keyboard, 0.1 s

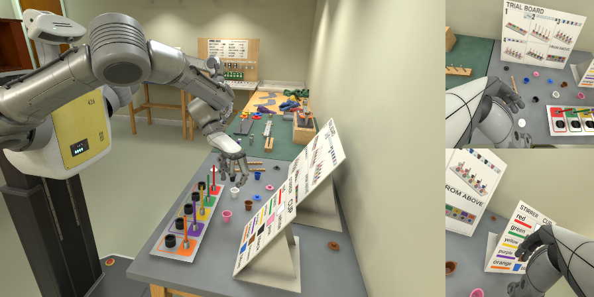R 34 399 677, 1 99 -11, 74 -8 -67, 47, tips 13 19 134, 25 82 136, 7 82 135, -11 44 71. L -20 316 1097, -40 72 -57, -87 -50 -2, 47, tips 13 -19 134, 26 -82 136, 7 -82 136, -11 -43 71. Base. Camera 579, 1 40 92, 100 -1 0

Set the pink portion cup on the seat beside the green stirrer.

R> f9 L> f9
